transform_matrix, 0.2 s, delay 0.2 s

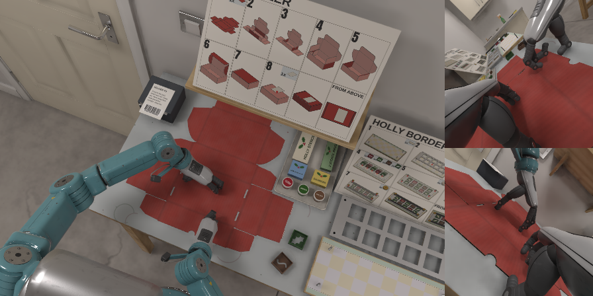R 384 -39 864, 22 2 -98, 97 8 22, 30, tips 16 15 107, 16 76 107, 6 44 75. L 505 45 876, 1 -1 -100, -11 99 -1, 88, tips 15 5 124, 21 -98 126, 4 -98 125. Base. Camera 115 -215 2281, 35 17 -92, 44 -90 0
right matrix: -0.081 0.973 0.216 0.384 0.997 0.078 0.022 -0.039 0.004 0.217 -0.976 0.864; gripper: 0.030; thumb: 0.016 0.015 0.107; index: 0.016 0.076 0.107; middle: 0.006 0.044 0.075
left matrix: -0.994 -0.113 0.009 0.505 -0.113 0.994 -0.013 0.045 -0.008 -0.014 -1.000 0.876; gripper: 0.088; thumb: 0.015 0.005 0.124; index: 0.021 -0.098 0.126; middle: 0.004 -0.098 0.125
base: 0.000 0.000 0.000

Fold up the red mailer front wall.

right matrix: -0.074 0.948 0.309 0.391 0.997 0.070 0.025 -0.038 0.002 0.310 -0.951 0.872; gripper: 0.015; thumb: 0.017 0.020 0.105
left matrix: -0.994 -0.113 0.002 0.504 -0.113 0.994 -0.012 0.047 -0.001 -0.013 -1.000 0.870; thumb: 0.016 0.005 0.124; middle: 0.004 -0.099 0.125
